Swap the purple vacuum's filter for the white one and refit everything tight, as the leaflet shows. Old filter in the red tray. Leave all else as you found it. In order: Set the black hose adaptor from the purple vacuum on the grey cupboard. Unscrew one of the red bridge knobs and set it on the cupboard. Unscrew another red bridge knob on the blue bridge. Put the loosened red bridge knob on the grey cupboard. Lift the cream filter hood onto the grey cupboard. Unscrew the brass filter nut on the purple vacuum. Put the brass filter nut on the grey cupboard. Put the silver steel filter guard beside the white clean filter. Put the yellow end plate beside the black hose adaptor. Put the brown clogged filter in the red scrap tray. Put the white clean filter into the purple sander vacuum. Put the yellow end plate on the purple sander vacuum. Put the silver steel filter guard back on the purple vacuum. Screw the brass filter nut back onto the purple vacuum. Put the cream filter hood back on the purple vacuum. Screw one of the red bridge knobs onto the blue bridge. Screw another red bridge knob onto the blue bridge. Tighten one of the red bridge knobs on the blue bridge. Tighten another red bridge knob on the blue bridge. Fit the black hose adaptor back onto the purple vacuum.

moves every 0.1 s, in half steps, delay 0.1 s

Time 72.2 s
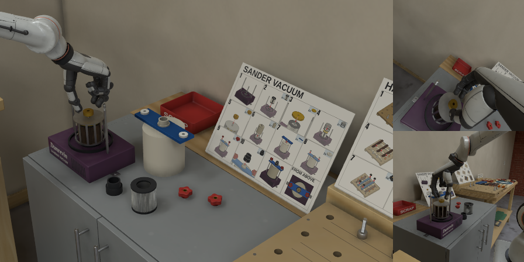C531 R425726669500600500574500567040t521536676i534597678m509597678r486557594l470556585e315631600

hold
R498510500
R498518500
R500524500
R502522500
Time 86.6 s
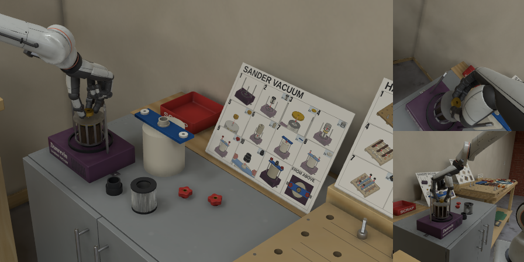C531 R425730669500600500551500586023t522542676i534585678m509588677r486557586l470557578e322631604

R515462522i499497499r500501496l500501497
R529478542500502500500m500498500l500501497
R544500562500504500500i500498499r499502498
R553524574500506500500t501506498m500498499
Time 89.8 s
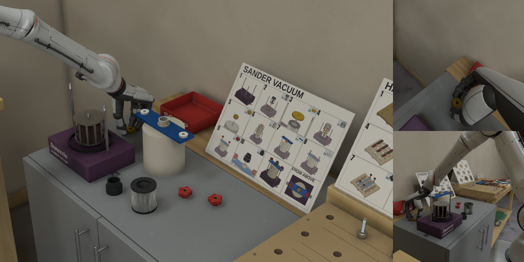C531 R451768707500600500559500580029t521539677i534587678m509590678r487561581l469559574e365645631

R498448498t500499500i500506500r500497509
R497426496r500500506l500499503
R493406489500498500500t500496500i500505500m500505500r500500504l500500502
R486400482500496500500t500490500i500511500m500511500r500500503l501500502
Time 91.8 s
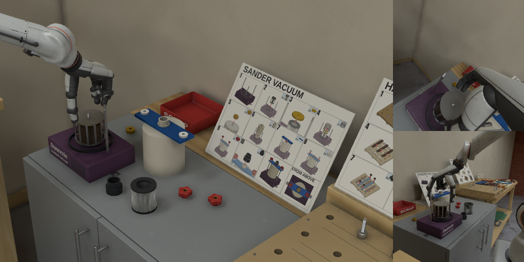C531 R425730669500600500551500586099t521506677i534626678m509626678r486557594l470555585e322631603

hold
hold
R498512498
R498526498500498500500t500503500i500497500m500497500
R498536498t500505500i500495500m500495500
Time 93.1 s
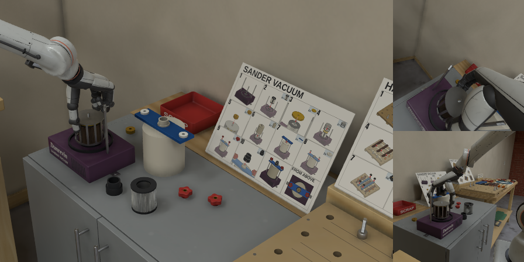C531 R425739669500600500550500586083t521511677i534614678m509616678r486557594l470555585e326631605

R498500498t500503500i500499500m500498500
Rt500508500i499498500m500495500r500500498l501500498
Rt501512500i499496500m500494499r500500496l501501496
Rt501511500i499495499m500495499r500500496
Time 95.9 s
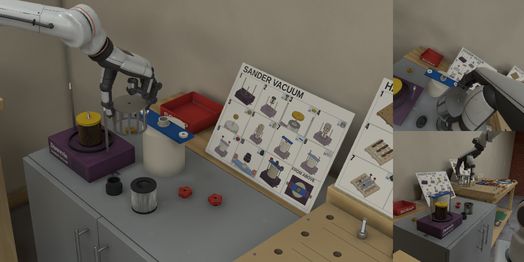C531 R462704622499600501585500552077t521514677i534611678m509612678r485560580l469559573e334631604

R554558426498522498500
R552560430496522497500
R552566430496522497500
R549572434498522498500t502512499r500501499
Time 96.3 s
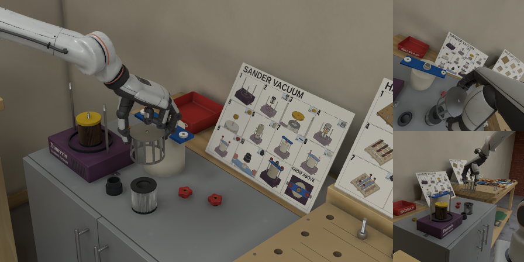C531 R474716606499600501593501537077t521514677i534611678m509612678r485560580l469559573e345633602

R544576439498520498500
R540584445498520498500
R530590456498518498500
R522594469498514498500
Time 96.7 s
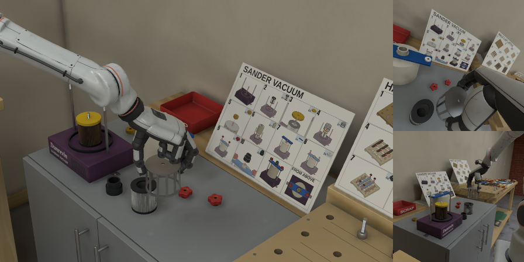C531 R484732592499600501597501523076t522514677i534611678m509612678r486561580l469559572e358637598

R510584483496510497500
R501570494
R498548502
R498536502
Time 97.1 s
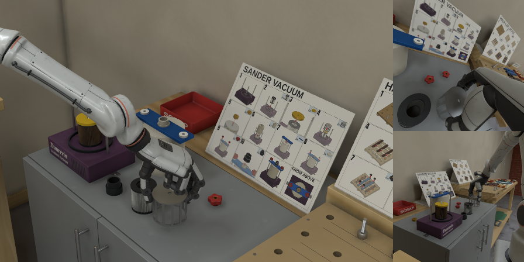C531 R488750588499600500599501515076t522514677i534611678m509612678r486561580l469559572e366641596

R498522502500500498500
R496516501
R498508500
R498502500
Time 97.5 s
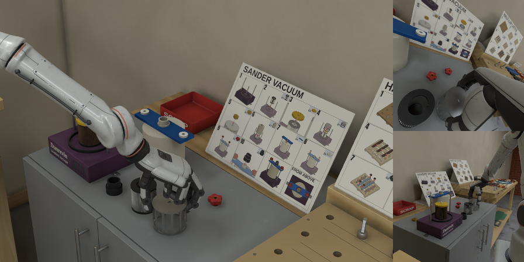C531 R488757588500600500599500515076t522514677i534611678m509612678r486561580l469559572e368642596

R498502500
hold
R498500502
hold
R498502502t500509500i500495500m499497500
Rt500503500i500498500m500499500
R498504502t500499500i500501500m500501500
R496502501t500499500i500501500m500501500
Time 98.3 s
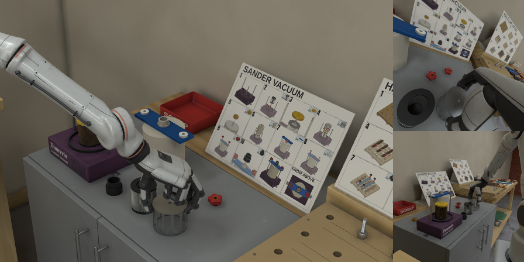C531 R488757588500600500599500515077t522514676i534612678m509613678r486561580l469559572e368642596

R496498501t500498500i500502500m500502500
R498494500t500498500i500503500m500503500
R500490500t500495500i500508500m500508500r500499502l500499502
R500476500t500492500i500515500m500514500r500496505l500499504
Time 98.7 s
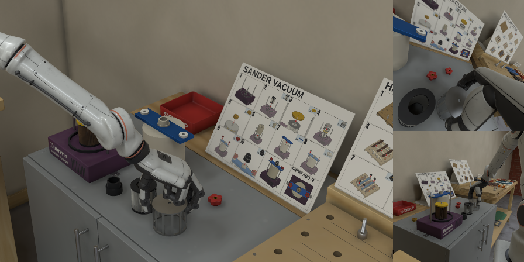C531 R488757588500600500599500515081t522511676i534614678m509615678r486561580l469559572e368642596

R498458502t500495500i500515499m499514500r500497509l500498504
R493446505500498500500t500499500i500506500m499506500r500499506l501498508
R486442516500494500500t500501500i500499500m500499500r500500504
R471444538500486500500r500500503l500501504
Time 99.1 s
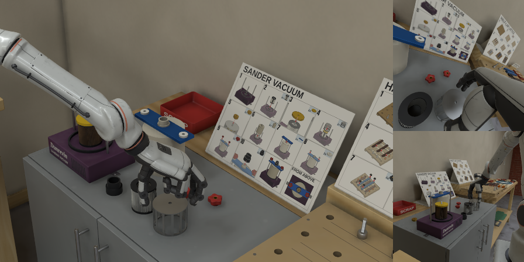C531 R487750589500600500599500516103t521505676i534630678m509629678r486557588l469557578e365640596

R453446562500480500500r500500503l501500502
R441452577500476500500r500500503
R437458582500474502500t500503500i500497500m500497500r500500503l501498502
R432464588502472502500t500506500i500494500m500495500
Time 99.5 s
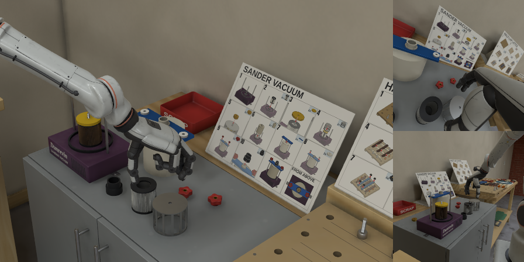C531 R479738600501600500596499529099t521506676i534627678m509627678r486557591l470556583e354635600

R432468588502472502500m500495500
R432472588502474502500t500505500i500494500m500495500r500500501
R432474590502474502500t500505500i500495500m500495500
R431476592502472502500t500503500i500498500m500499500r500500499
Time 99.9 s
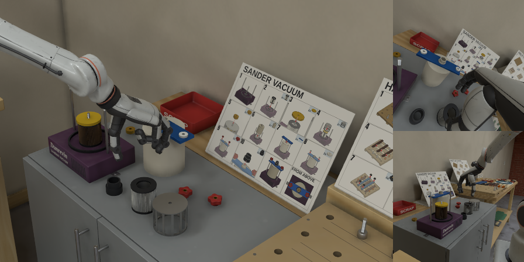C531 R464731618501600499588499547087t522512676i534620678m509621678r486557593l470555584e340632604

R432478590502472502500i500499500m500498500r500500501
R432482588502472502500t500502500i500498500r499500500
R429484592504472503500t500507500i500496500m500496500r500500498l500501498
R432488590504472503500t500501500i500499500m500499500r500501500l500501500
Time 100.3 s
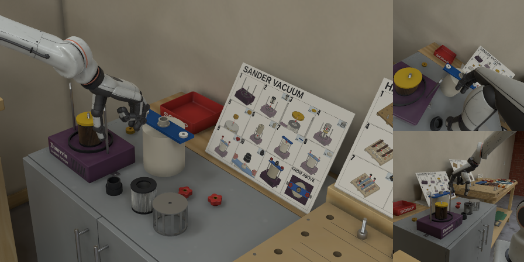C531 R449727637501600499577500564081t522515676i534617678m509618678r486557594l470555585e329631605

R431490592502472502500i500501500r500500501
R431496592502472502500i500502500l501500501
R434502588502474502500t500498500
R444516569502478502500
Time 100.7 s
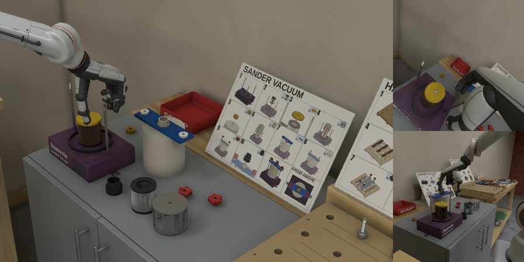C531 R434725657501600499562500579079t521517676i534616678m509617678r486557594l469556584e322631604

R459524553504484503500
R478524529504490503500
R490522511
R498512502
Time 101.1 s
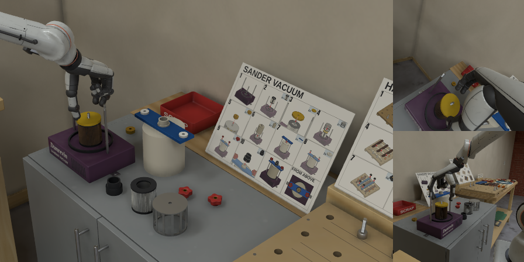C531 R425729668501600499551500586080t521516676i534617678m509617678r486557594l470556584e321631603

R500504500
hold
hold
hold
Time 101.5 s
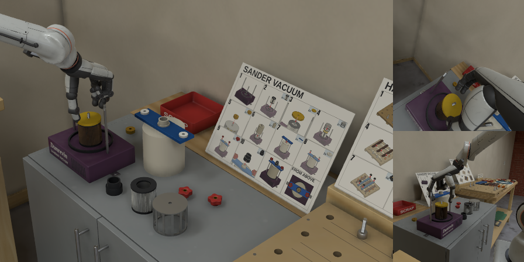C531 R425730669500600500551500586080t521516676i534617678m509617678r486557594l470556584e322631604

R500516498
R498530498t500503500i500497500m500497500
R498530500t500505500i500495500m500495500
R500520500t500505500i500495500m500495500
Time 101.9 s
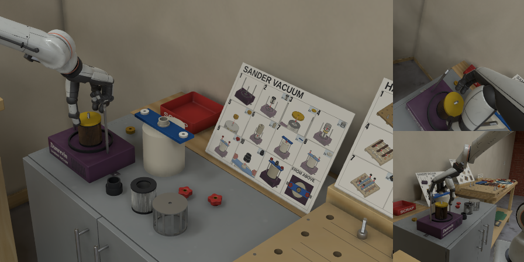C531 R425735669500600500551500586077t522517676i534615678m509615678r486557594l470556584e323631604

R500510500t500505500i500495500m500495500
Rt500504500i500495500m500495500
Rt500499500i500495500m500499500
Ri500495500m500501500
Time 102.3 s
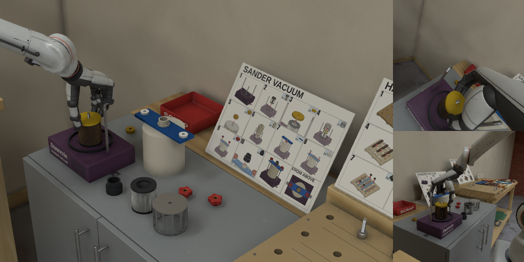C531 R425737669500600500551500586067t522521677i534609678m509610678r486557594l470556584e325631604

Rt500502500i499500500m500499500
Rt500506500i500499500m500496500r500500498l500500499
Rt500510499i500497499m500494499r500500496l500500496
Rt500510499i500495499r500500496l501500496
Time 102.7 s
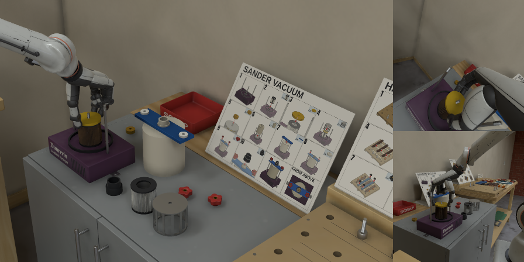C531 R425737669500600500551500586065t521522677i534608678m509610678r486557592l470556583e324631604

Rt500510499i499494499m500493498r500500496l501501496
R500482500r500500496l501501496
R500462498r500501496
R501434494t501510499m500494499r500501496l500501497
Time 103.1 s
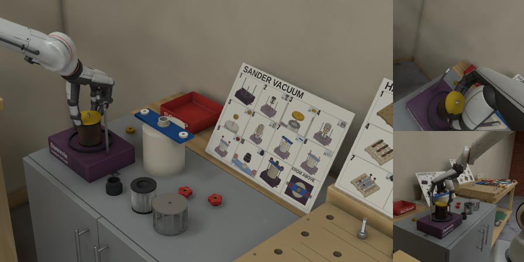C531 R425734669500600500551500586064t521522677i533607678m509609678r486557587l470557578e324631604

R506414487500502500500r500501496l500501497
R516404468500506500500
R527408451500506502500r500501496l500501497
R535420432500508502500
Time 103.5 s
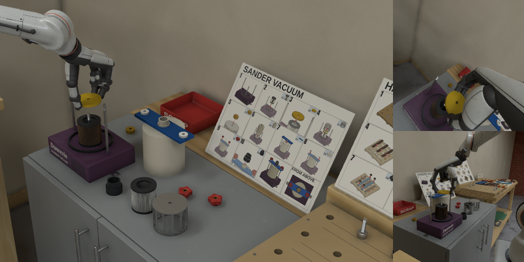C531 R427717664501600501553499585064t522523677i533607678m509609678r486558583l469558575e318631602

R541438421500510502500
R546464409498510502500t500510499r499502499l500501499
R549494404498510502500
R546530411498508500500
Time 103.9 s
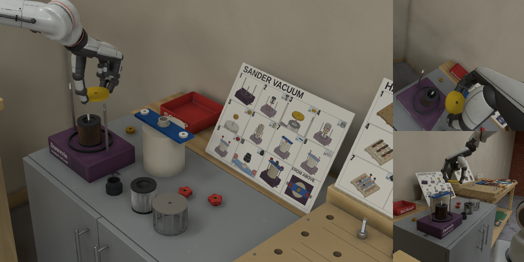C531 R436706647500600501559499581064t522522677i533607678m509609678r486559580l469559573e319631604

R539560422498508500500i500495500r500502499
R530584437498508500500
R522598453498508500500
R514604468498506500500
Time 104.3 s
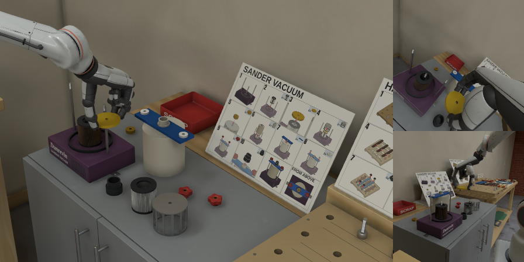C531 R444719632500600501563500577064t522522677i534607678m509609678r486561579l469560572e327631605

R511610475498504500500
R506612483498504498500
R504608486498504498500
R501592492498504498500
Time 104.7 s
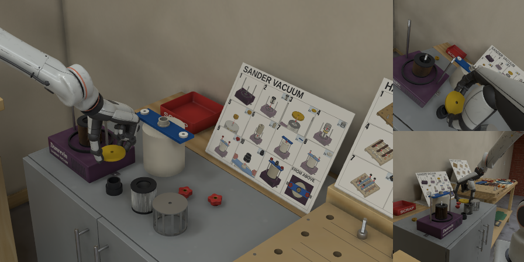C531 R447743627499600500566500575064t522522677i534607678m509609678r486561579l469560572e337631604

R499576496
R498554500500502498500
R498538502500502498500
R498526500
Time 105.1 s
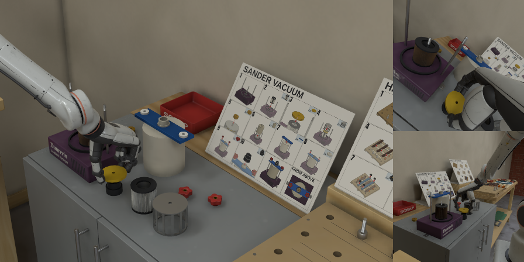C531 R447757626499600500567500574064t522522677i534607678m509609678r486561579l469560572e345633603

R498516500
R498510500
R498506502
hold
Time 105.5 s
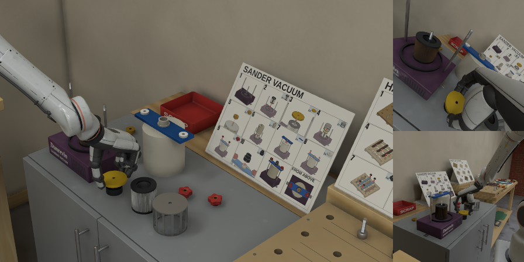C531 R447761626500600500568500574064t522522677i534607678m509609678r486561579l469560572e348634603

R500500500
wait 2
R498502500t500508499i499496499m500496499
Rt500503500i500499500m500499500
Rt500499500i500501500m500501500
R498498500t500499500i500502500m500501500
R498496500t500498500i500502500m500502500
R500490500t500498500i500502500m500503500
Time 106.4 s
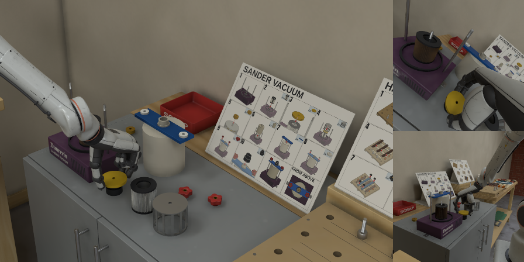C531 R447761626500600500568500574067t521521677i534608678m509611678r486561579l469560572e348634603

R500478500t500495500i500507500m500505500r500499502l500499502
R500462502i500508500m500505500r500500505l500500504
R498438502r500499506l501498505
R500418500r500495506l502497508
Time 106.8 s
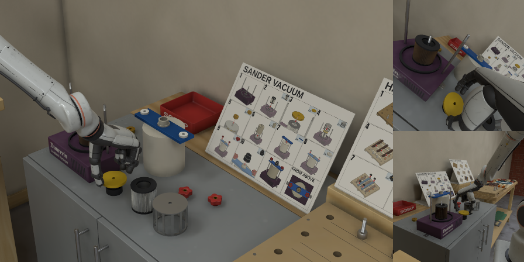C531 R447757626500600500568500574077t521517677i534615678m509616678r486560582l468559574e345633603

R500402502500498500500r500496506l501498505
R497394506500496502500r500501505l500500504
R492394513500496502500r500501505l500500502
R489394521500496502500t500501500r500500503l500500502
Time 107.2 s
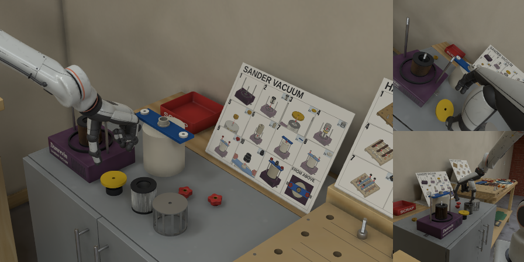C531 R447737626501600500567500575080t521515677i534617678m509617678r486557590l469557582e335631604

R484400532500494502500r500499502l501499501
R478406544500492502500l501499501
R470424563500492502500r500500501l501499501
R461442578500490500500
